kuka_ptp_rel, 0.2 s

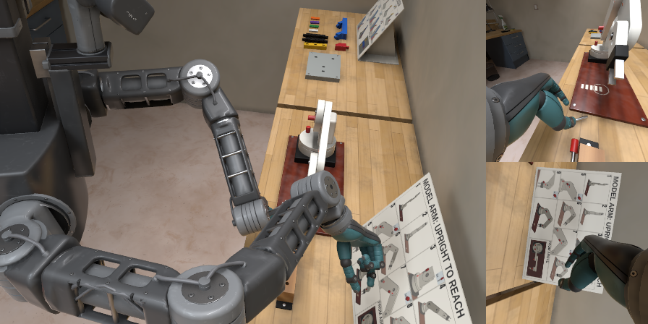R joints 103 37 -106 93 -123 79 -161, 642 -250 211, 6 -70 -71, 89 37 -28, 15, tips 15 26 124, 15 68 125, 6 43 74, -10 40 66. L joints 98 3 -125 87 -104 97 17, 544 79 60, 51 10 -85, 19 -98 0, 17, tips 15 -24 124, 15 -69 125, 6 -43 74, -10 -40 66. Torso joints 393. Base. Camera 281 -771 978, 15 77 -63, 99 -17 3

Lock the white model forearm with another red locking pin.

R: PTP_REL {A1 0.02, A2 0.07, A3 -0.01, A4 0.00, A5 -0.01, A6 -0.02, A7 -0.07}
R: GRIP(15.4)
L: PTP_REL {A1 -1.71, A2 -0.65, A3 -0.49, A4 -1.42, A5 -1.08, A6 -0.39, A7 0.30}
L: GRIP(16.8)
